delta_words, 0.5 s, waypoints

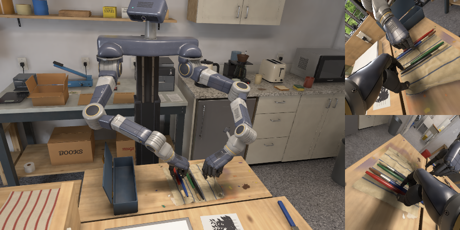R 62 732 869, 0 100 0, 97 0 25, 13, tips 15 28 124, 15 67 126, 7 45 62, -10 43 56, -22 42 51. L 204 691 834, -1 100 0, 96 1 26, 24, tips 15 -19 124, 15 -74 126, 7 -43 74, -10 -40 66, -21 -39 60. Base. Camera 777, 2 44 90, 100 -5 0

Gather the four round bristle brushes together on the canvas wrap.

R right 58 down 2 away 14 ccw 1 close 13t501510498i501491498m500499500r500500500l501499500 L right 0 tipaway 0 open 1t500500500i500500500m500500500r500499499l500500499 B500500500
